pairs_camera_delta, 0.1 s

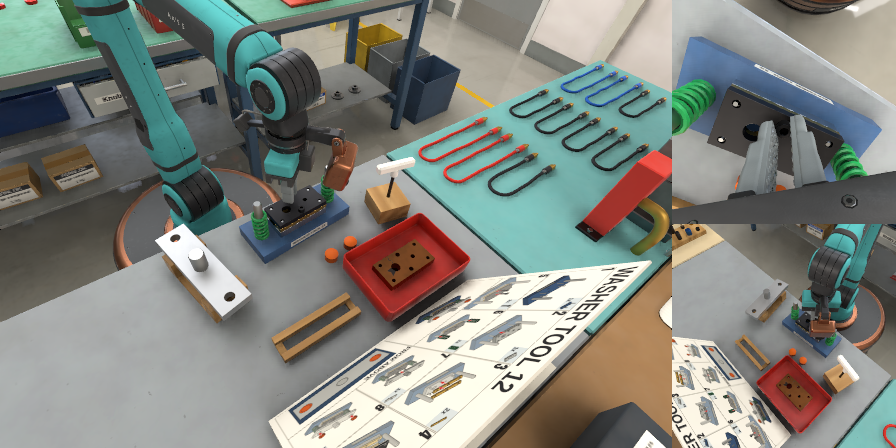R -90 -60 685, -7 63 78, 19 -75 63, 13. Camera 575, 6 -63 -77

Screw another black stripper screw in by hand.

position x=+0 y=+0 z=+0 rotation rx=-0.2 ry=+0.3 rz=-0.3 grip=-3
